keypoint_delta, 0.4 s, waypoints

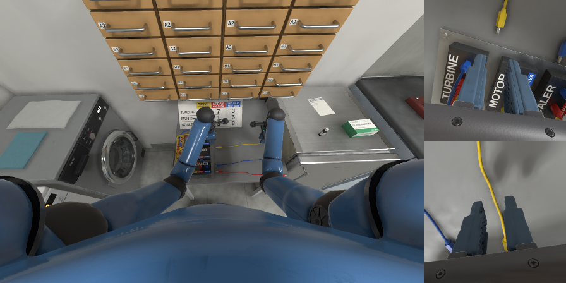R 306 745 447, 0 100 -1, 2 1 100, 24. L -2 685 410, 12 99 6, 15 4 -99, 24. Base. Camera 794, 0 86 50, 100 0 0

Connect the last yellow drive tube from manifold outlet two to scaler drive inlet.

R543509500578489502575488502 L601566519408493480414496481
